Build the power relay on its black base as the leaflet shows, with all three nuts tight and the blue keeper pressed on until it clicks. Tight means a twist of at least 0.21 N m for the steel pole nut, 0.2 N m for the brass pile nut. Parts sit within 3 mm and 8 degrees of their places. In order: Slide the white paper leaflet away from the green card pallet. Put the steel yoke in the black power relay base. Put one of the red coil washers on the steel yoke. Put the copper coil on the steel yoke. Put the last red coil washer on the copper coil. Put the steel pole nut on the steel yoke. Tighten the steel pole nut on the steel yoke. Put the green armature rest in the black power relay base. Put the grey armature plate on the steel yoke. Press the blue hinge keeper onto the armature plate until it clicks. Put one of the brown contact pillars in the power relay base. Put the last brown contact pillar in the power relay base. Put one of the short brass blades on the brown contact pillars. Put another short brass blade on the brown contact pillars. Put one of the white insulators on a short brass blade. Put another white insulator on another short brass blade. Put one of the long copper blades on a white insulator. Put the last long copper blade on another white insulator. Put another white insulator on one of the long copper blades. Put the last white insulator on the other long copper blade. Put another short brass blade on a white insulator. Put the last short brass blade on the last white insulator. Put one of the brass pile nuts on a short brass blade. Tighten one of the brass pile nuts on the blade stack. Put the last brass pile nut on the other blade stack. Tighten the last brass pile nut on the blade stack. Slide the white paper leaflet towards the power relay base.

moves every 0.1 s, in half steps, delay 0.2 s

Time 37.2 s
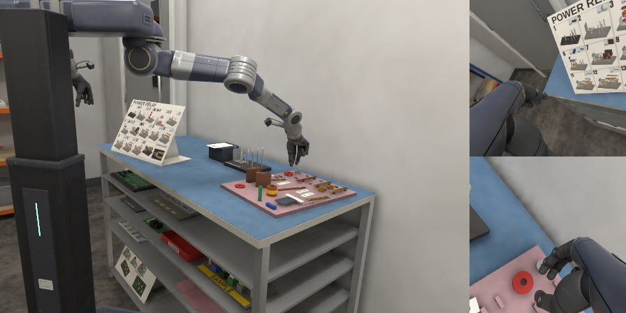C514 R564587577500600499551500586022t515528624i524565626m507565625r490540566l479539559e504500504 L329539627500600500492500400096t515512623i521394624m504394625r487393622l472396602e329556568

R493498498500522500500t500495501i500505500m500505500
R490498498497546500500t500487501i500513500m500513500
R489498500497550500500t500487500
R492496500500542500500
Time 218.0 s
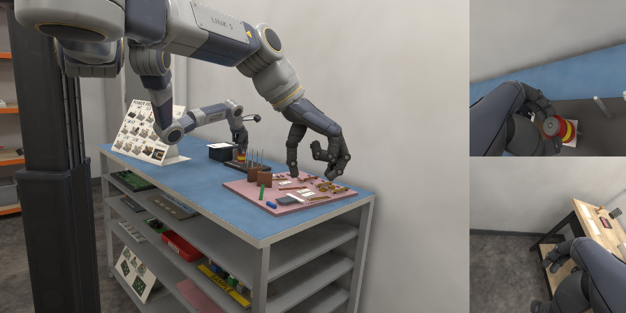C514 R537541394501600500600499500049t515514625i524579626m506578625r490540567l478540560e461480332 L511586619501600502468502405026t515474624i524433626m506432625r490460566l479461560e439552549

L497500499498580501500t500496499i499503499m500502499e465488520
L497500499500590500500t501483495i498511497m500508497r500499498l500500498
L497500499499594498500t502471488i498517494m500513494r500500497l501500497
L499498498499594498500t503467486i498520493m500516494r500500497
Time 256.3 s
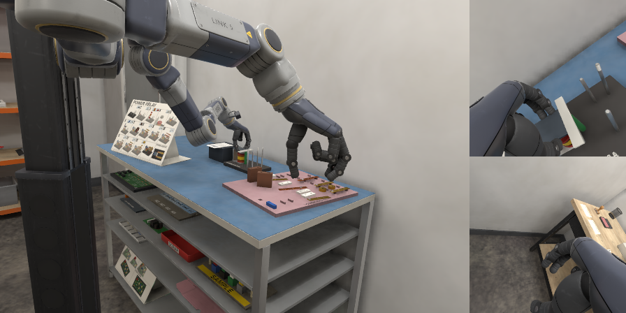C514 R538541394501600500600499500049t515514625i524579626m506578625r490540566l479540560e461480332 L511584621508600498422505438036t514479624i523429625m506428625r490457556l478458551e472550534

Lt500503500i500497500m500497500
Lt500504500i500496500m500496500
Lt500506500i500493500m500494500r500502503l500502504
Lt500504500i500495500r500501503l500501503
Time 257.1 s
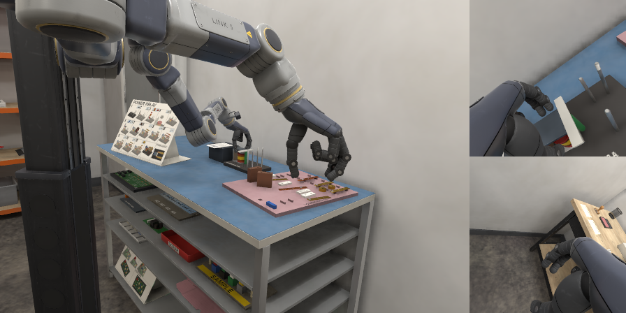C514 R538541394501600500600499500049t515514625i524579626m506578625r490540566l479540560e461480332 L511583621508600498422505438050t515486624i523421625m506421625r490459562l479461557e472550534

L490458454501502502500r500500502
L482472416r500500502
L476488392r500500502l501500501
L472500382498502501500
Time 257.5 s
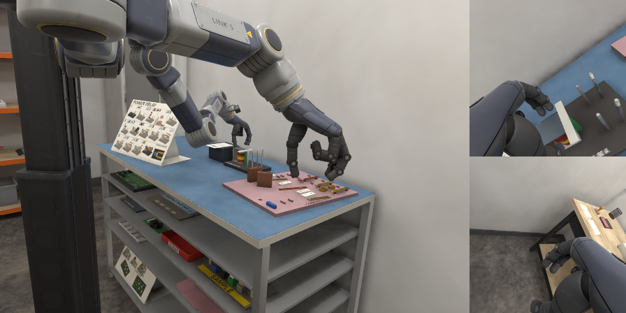C514 R538541394501600499600499500049t515514625i524579626m506578625r490540566l479540560e461480332 L509575608507600499421505438051t515486624i524421625m506421625r490459564l478461558e470553528

L472506378
L472510378499504503500r500500501l500500501
L476512380
L483512380497504502500
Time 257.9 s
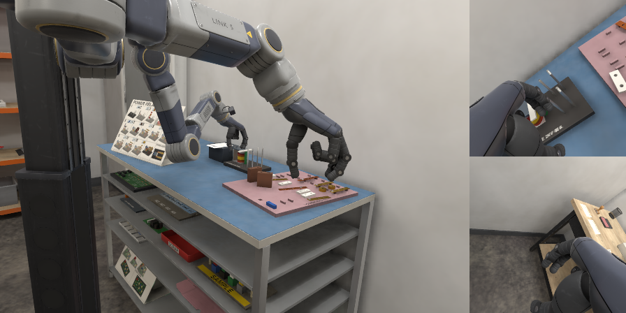C514 R538541394501600500600499500049t515514625i524579626m506578625r490540566l479540560e461480332 L503577582505600500420504440051t515486624i524421625m506421625r490459566l479461559e452563510

L496512379497504502500
L505512378
L513512380499502503500
L524510382499504503500
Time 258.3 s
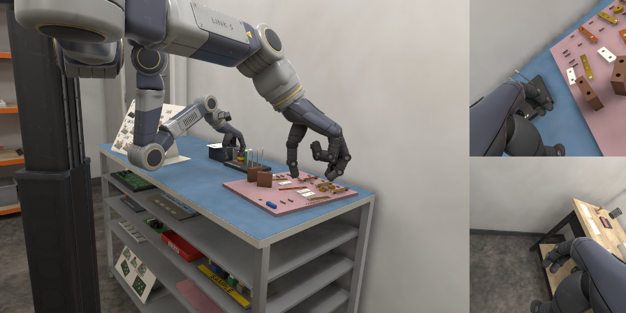C514 R537541393501600500600499500049t515514625i524579626m506578625r490540566l479540560e461480332 L502579558504600499419503441051t515486624i524421625m506421625r490459566l479461560e424565502

L537510386
L544512391498502501500
L552512396499502503500
L559510396499504503500
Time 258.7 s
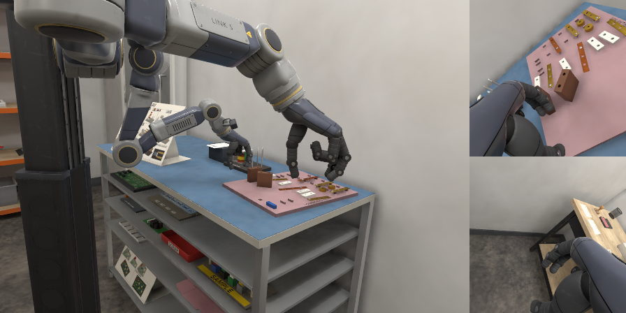C514 R538541393501600500600499500049t515514625i524579626m506578625r490540566l479540560e461480332 L511582530502600500418502443051t515486624i524421625m506421625r490459566l479461560e416563507

L562508396
L560508400
L552510410500502500500
L543510423
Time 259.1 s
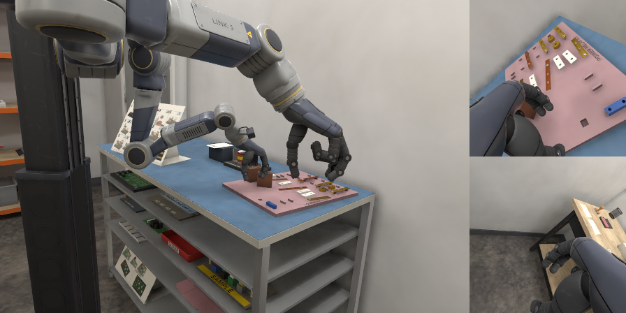C514 R538541393501600500600499500049t515514625i524579626m506578625r490540566l479540560e461480332 L523584509501600500417501444051t515486624i524421625m506421625r490459566l479461560e429565508

L531512445498502501500
L519514467
L507510486
hold
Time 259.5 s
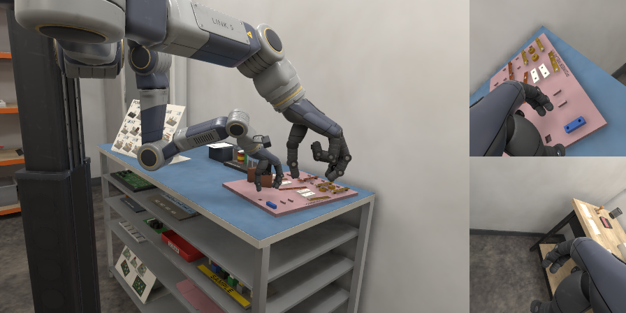C514 R538541393501600500600499500049t515514625i524579626m506578625r490540566l479540560e461480332 L530587496500600500416500445051t515486624i524421625m506421625r490459566l479461560e439565505

L497500502
L497500502500500500500
Lt500496500i500504500m500504500
L500504500t500488500i500512500m500512500
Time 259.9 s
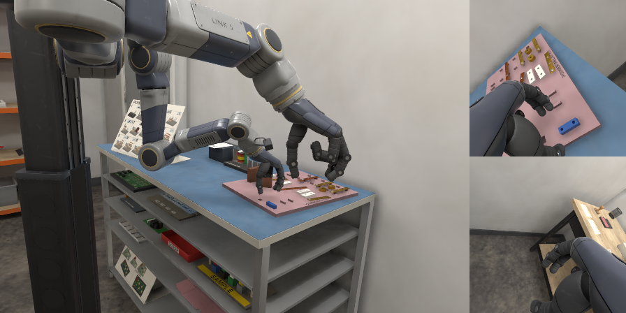C514 R537541393501600500600499500049t515514625i524579626m506578625r490540566l479540560e461480332 L530587495500600500416500445051t515486624i524421625m506421625r490459566l479461560e439565505

L503510498t500488500i500512500m500512500
L505514497t500493500i500504500m500504500
L505514497t500490498i500505499m500505498r500500499l500500499
L505516497t500499500i500503500m500502500r500501500l501500500
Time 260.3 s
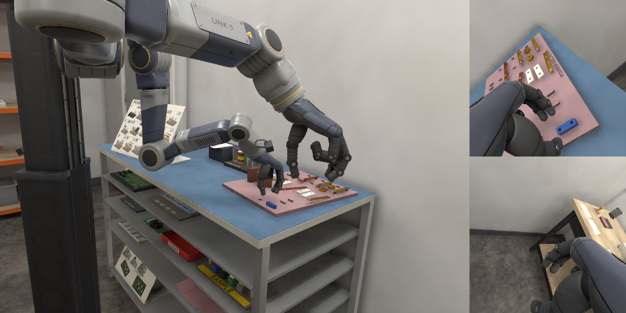C514 R538541393501600500600499500049t515514625i524579626m506578625r490540566l479540560e461480332 L532590495500600500416500445029t515475624i524431625m506431625r490459566l479461560e439565505

L505520497i500501500m500501500
L505524497t501486496i499508498m499508498r500500499l500500499
L502528499t500500501i500501500m500501500r500499500l500501500
L500526500t501491498i500505499m500505499r500500499l500500499
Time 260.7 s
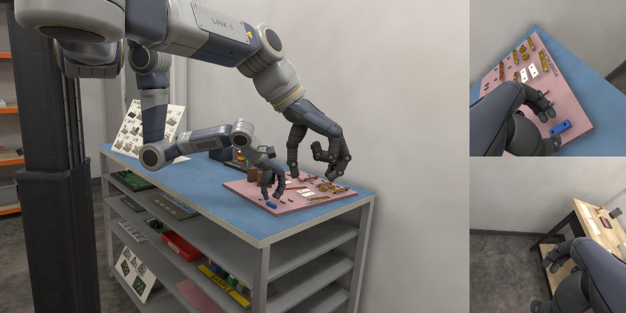C514 R538541393501600500600499500049t515514625i524579626m506578625r490540566l479540560e461480332 L533594494500600500416500445022t515471624i523434625m506434625r490460566l479461559e439565505

L498520501t499507502i501496501m500497501r500500501l500500501
L498510501m500498501
Li500497501m500497501
L499500503
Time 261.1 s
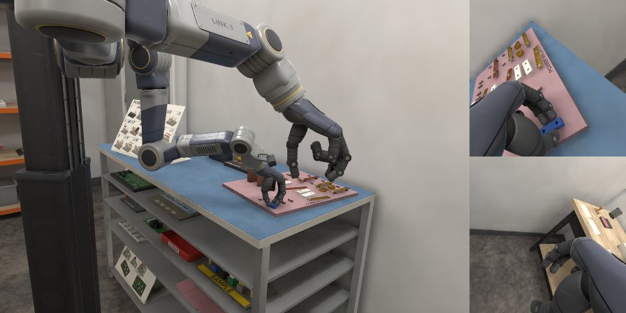C514 R538541393501600500600499500049t515514625i524579626m506578625r490540566l479540560e461480332 L533598493500600500416500445019t515469624i524435625m506436625r490460566l479461560e438565506

hold
Lt500496500i500504500m500504500
Lt500495500i500505500m500505500
L498498501500498500500i500505500m500505500
L498498501500500500500t500496500i500505500m500505500
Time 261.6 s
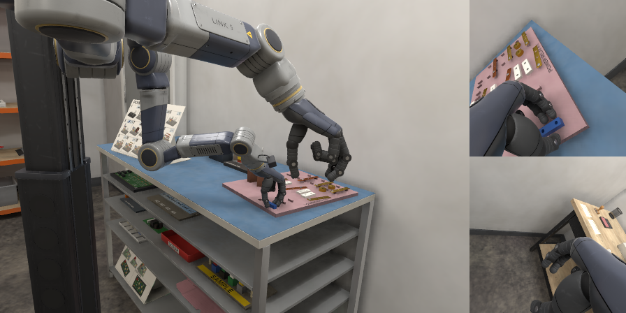C514 R538541393501600500600499500049t515514625i524579626m506578625r490540566l479540560e461480332 L533599493500600500416500445017t515469624i524437626m506437625r490460566l478461560e438565506

L498500501t500497500i500505500m500505500
L497500502t500497500i500506500m500505500
L495500503500498500500t500499500i500501500m500501500
L497500502500500500500t501492497i499503498m500503498r500500499l501500499
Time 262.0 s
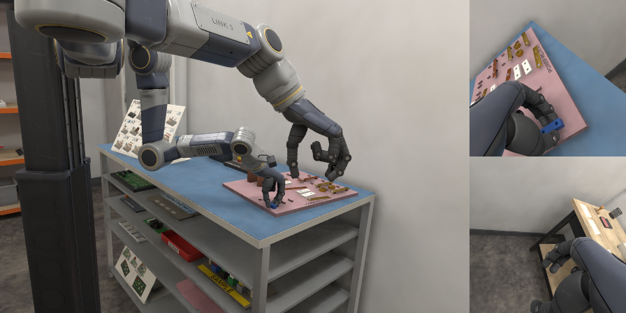C514 R538541393501600500600499500049t515514625i524579626m506578625r490540566l479540560e461480332 L533598493500600500416500445010t515467625i524442626m506442626r490460566l478461560e438565506

Lt502484494i498506497m500506496r500500497l501500497
Lt502480492i498509496m499509495
Lr500500497
Lt502482494i499510497r500500497l501500497
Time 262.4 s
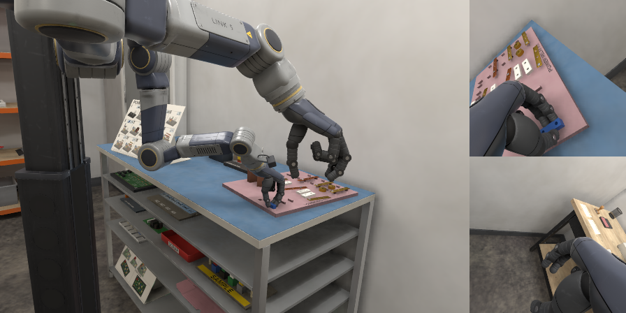C514 R538541393501600500600499500049t515514625i524579626m506578625r490540566l479540560e461480332 L533599493500600500416500445007t515464624i523442625m507442625r490460564l479461558e438565506

hold
Lr500500497
Li498510496r500500497l500500498
hold
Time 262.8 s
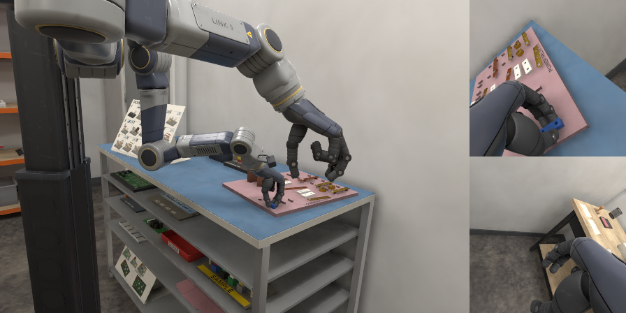C514 R538541393501600500600499500049t515514625i524579626m506578625r490540566l479540560e461480332 L533599494500600500416500445007t515464624i524443626m506442625r490460561l479461555e438565506

L499500503r500499497l500500498
hold
hold
Lt502482493r499499499l500499499
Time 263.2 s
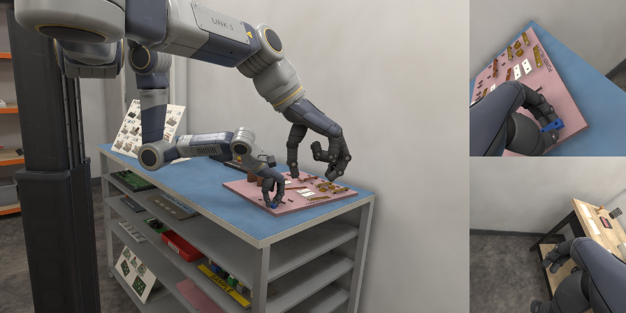C514 R538541393501600500600499500049t515514625i524579626m506578625r490540566l479540560e461480332 L533599494500600500416500445007t515464624i524443625m506443625r490459557l479461552e438565506

hold
L498486504
L496464505500498500500r500499499l500499499
L494444516500490500500
L490434537500482500500
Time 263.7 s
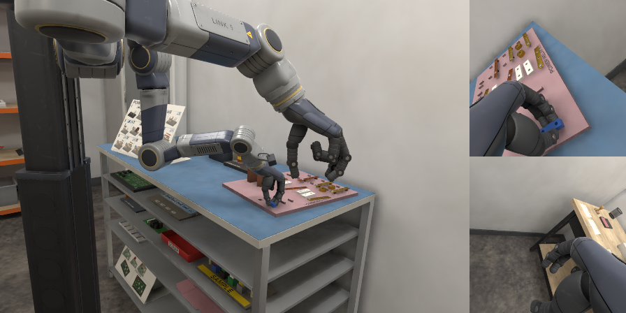C514 R538541393501600500600499500049t515514625i524579626m506578625r490540566l479540560e461480332 L533595494500600500417500445007t515464624i524443625m506442625r490459557l478459552e439565505

L485438562500476500500
L482454580500474500500
L480470591500472500500
L478480595500468500500
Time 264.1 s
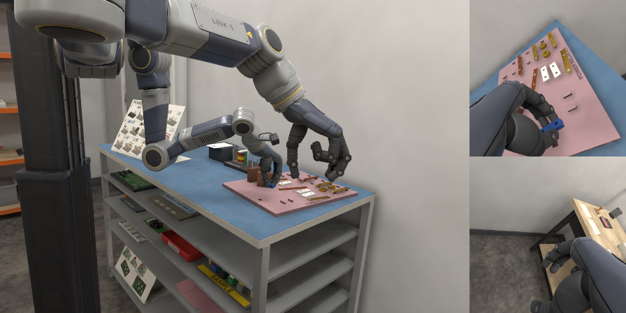C514 R538541393501600500600499500049t515514625i524579626m506578625r490540566l479540560e461480332 L531582506500600500427500431007t515464624i524443625m506442625r490458556l478459551e442565505

L475486594500466500500
L478488595500466500500
L477488598501466502500
L477488598503464501500
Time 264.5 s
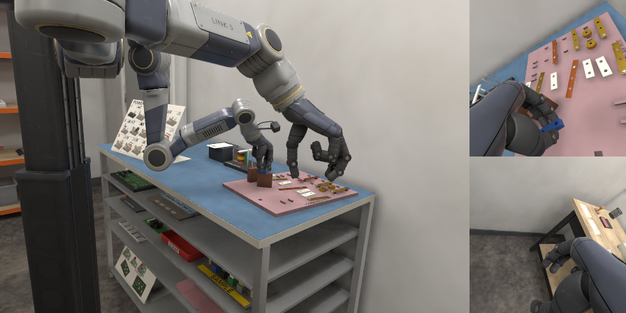C514 R537541393501600500600499500049t515514625i524579626m506578625r490540566l479540560e461480332 L526579527501600499447500415007t515464624i524443625m506442625r490458556l478459551e442565505

L479488597502462499500
L479488597500462500500
L479486597500462500500
L478486595502462499500
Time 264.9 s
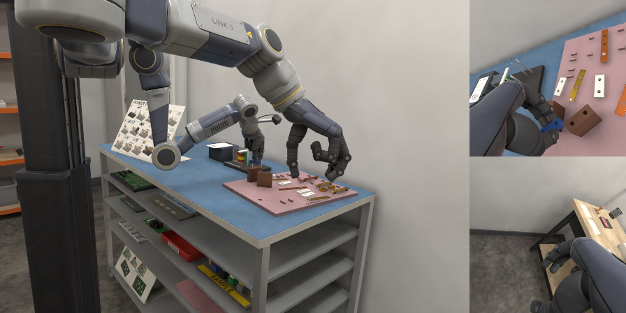C514 R538541393501600500600499500049t515514625i524579626m506578625r490540566l479540560e461480332 L522576549500600500473500404007t515464624i524443625m506442625r490458556l478459551e449564505

L477486593502462499500
L475486592501462502500
L475488594501462502500e558478517
L476490596502464499500
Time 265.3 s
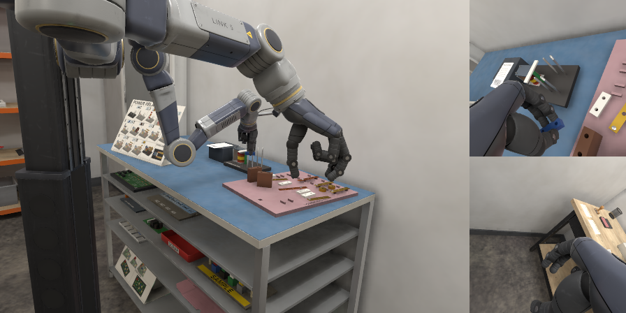C514 R538541393501600500600499500049t515514625i524579626m506578625r490540566l479540560e461480332 L517573570500600500502500400007t515464624i524443625m506442625r490458556l478459551e460561508

L478490595502464499500
L478488595502464499500
L478488595502466499500
L478490595501468502500
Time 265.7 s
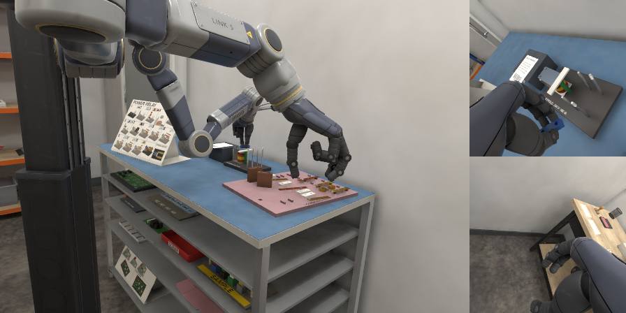C514 R538541394501600500600499500049t515514625i524579626m506578625r490540566l479540560e461480332 L513571591500600500530500405007t515464624i524443625m506442625r490458556l478459551e472555515

L479490597501470502500
L479492597502470499500
L479502589502474499500
L481518581502478499500
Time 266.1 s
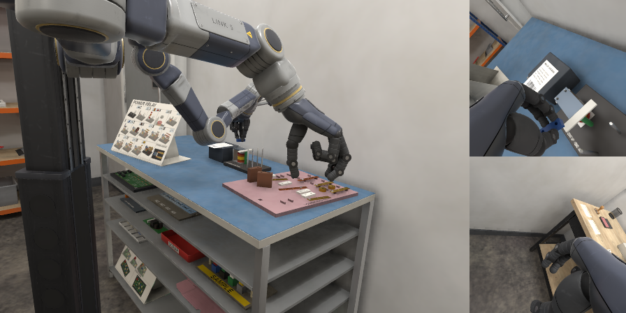C514 R538541394501600500600499500049t515514625i524579626m506578625r490540566l479540560e461480332 L509569613500600500552500415007t515464624i524443625m506442625r490458556l478459551e481545529

L485528562502484499500
L491534534502492499500
L496528512
hold
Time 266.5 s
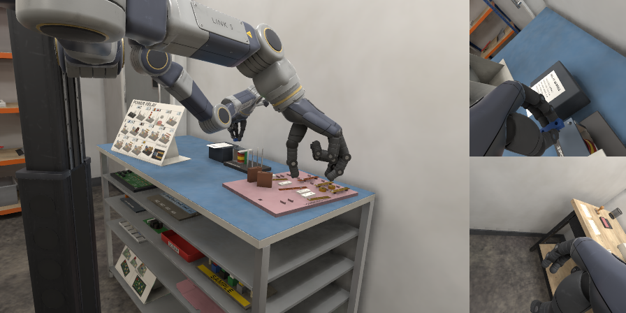C514 R537541394501600500600499500049t515514625i524579626m506578625r490540566l479540560e461480332 L506576627500600500562500422007t515464624i524443625m506442625r490458556l478459551e483539539

L499500498
hold
hold
hold
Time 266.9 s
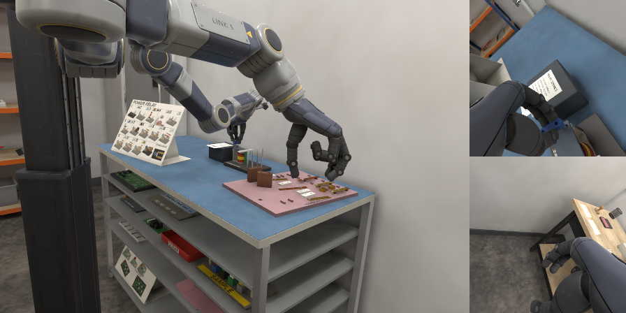C514 R538541394501600500600499500049t515514625i524579626m506578625r490540566l479540560e461480332 L506577627500600500562500422007t515464624i524443625m506442625r490458556l478459551e482539539

hold
hold
L496498498
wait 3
L500502500505500504500
L503506501509500506500
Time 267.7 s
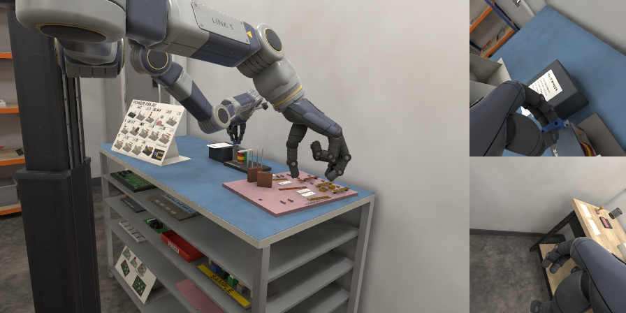C514 R538541394501600500600499500049t515514625i524579626m506578625r490540566l479540560e461480332 L506577627500600500562500422007t515464624i524443625m506442625r490458556l478459551e482539539

L503508501
L500506500
hold
hold
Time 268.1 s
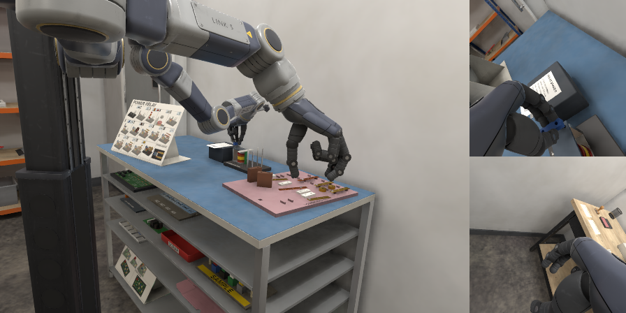C514 R538541394501600500600499500049t515514625i524579626m506578625r490540566l479540560e461480332 L506578628497600504562505422007t515464624i524443625m506442625r490458556l478459551e482540538

L497500499
L497502499
L497504499502498499500
L497506499
L497508499
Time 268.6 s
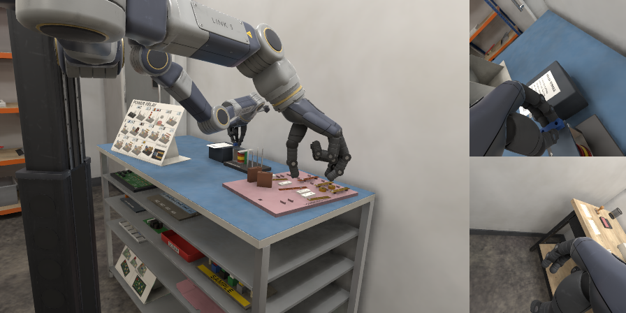C514 R538541394501600500600499500049t515514625i524579626m506578625r490540566l479540560e461480332 L506579628498600504562505422007t515464624i524443625m506442625r490458556l478459551e482540538

L497506499
L497506499
L497506499
L497506499
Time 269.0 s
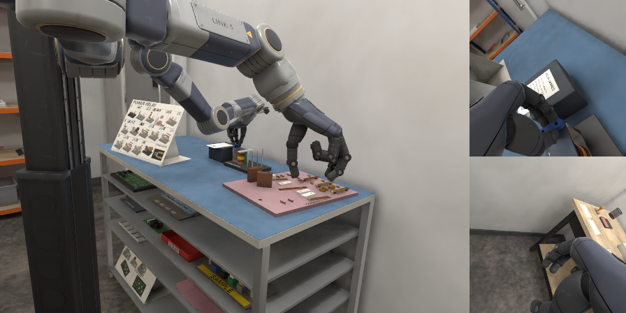C514 R538541394501600500600499500049t515514625i524579626m506578625r490540566l479540560e461480332 L506580628498600505563505422007t515464624i524443625m506442625r490458556l478459551e481540538

L497506499i498510496m500508497r500499500l500499500
hold
hold
hold
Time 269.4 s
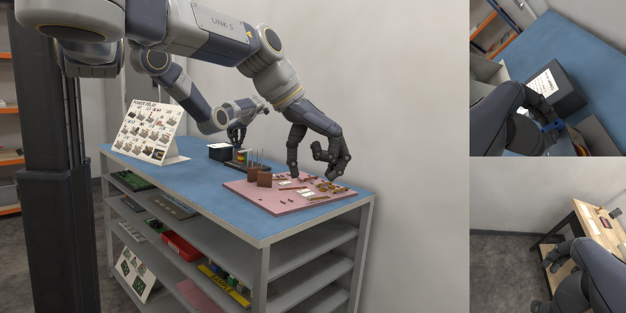C514 R537541393501600500600499500049t515514625i524579626m506578625r490540566l479540560e461480332 L506581628498600505563505422007t515464624i524443625m506443625r490457556l478458551e481541538

L498504501t501486495i498508497m500506497
L498502501t500495499i499503499m500502499
Lt500501500i500499500m500499500
L498500501t500502500i500498500m500498500
Lt500503500i500497500m500497500
Lt500504500i500496500m500496500
Lt501507500i500494500m500494500r500502503l501502502
Lt501507500i500495500r500502506l500501503
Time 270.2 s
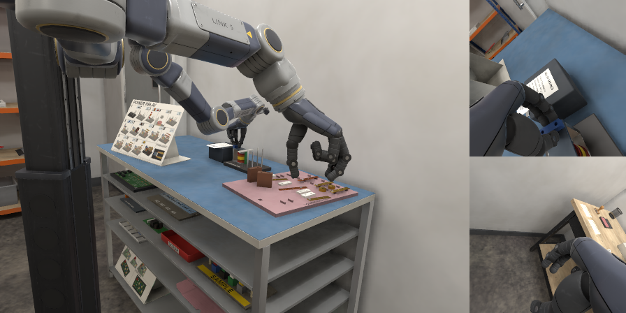C514 R538541394501600500600499500049t515514625i524579626m506578625r490540566l479540560e461480332 L506581628498600505563505422014t514468624i524439625m506438625r490457556l478458551e481540538

Lt501507501r500501505l500501504
L499496498t501506501r500501503l500501503
L498478497i500499500r500500502l501502504
L500458488500504500500t500502500r500500502
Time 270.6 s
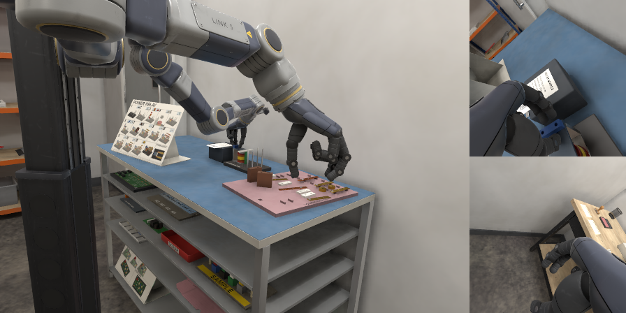C514 R538541394501600500600499500049t515514625i524579626m506578625r490540566l479540560e461480332 L506580628498600505563505422025t515475624i524435625m506435625r490459562l478460555e481540538

L509456459500512500500t500497500r500500502l501501504
L518470424500518500500r500500502l500500502
L525486401500526500500r500500502
L527498390497532499500t499498500r500500502
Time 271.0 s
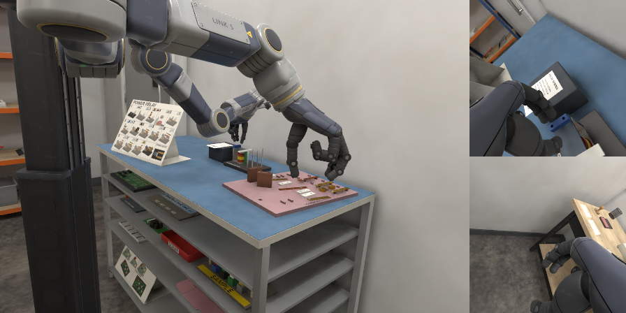C514 R538541394501600499600499500049t515514625i524579626m506578625r490540566l479540560e461480332 L508573619499600505556505418025t516474624i524434625m506435625r490459564l479461559e481544531

L527504386497534499500
L527506386496536500500
L526508388496538500500
L525506391496538500500
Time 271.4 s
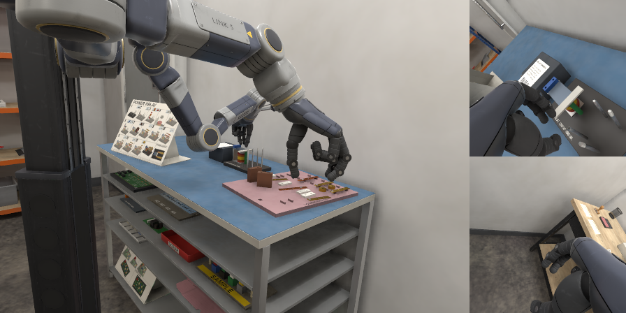C514 R538541394501600500600499500049t515514625i524579626m506578625r490540566l479540560e461480332 L515574591500600504530504405023t515472624i524434625m506435625r490459566l478461559e472555516

L525504391496538500500
L527504390497536499500
L527506390496534500500
L528506395496534500500
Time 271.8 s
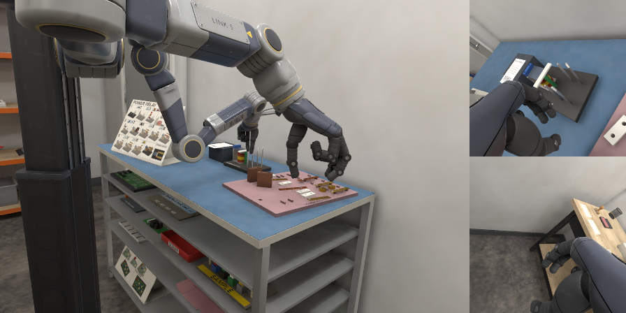C514 R538541394501600500600499500049t515514625i524579626m506578625r490540566l479540560e461480332 L521574569501600502505502400023t515472624i524434625m506435625r490459566l478461559e461561507

L522508405498528501500
L518510420498522501500
L511514443497514499500
L508514464497508499500
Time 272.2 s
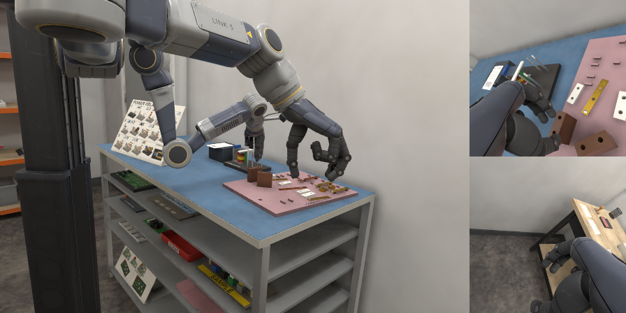C514 R538541393501600500600499500049t515514625i524579626m506578625r490540566l479540560e461480332 L526577546500600501482501402023t515472624i524434625m506435625r490459566l478461559e454563504

L504510483
hold
L498500501
hold
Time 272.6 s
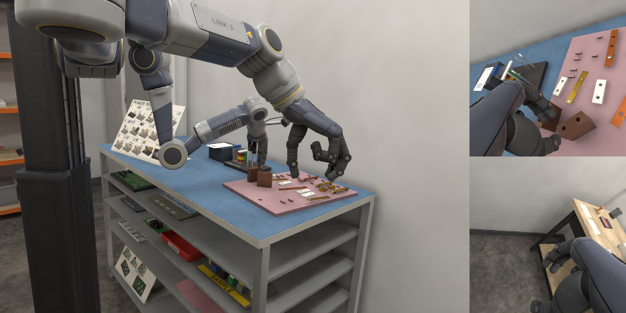C514 R538541393501600500600499500049t515514625i524579626m506578625r490540566l479540560e461480332 L527578542500600500479500402023t515472624i524434625m506435625r490459566l478461559e452563503

hold
hold
hold
L498500504
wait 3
L506514501t500504500i500497500m500496500
